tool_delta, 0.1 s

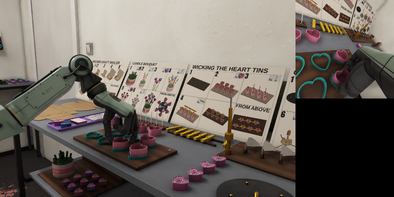R -85 284 789, 0 100 -1, 99 0 -13, 30, tips 19 22 148, 19 88 150, 8 54 76, -14 52 68. Base. Camera 329, 0 19 98, 100 0 0

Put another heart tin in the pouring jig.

R500500500500500500503t500497500i500502500m500500500r500500500 B500500500
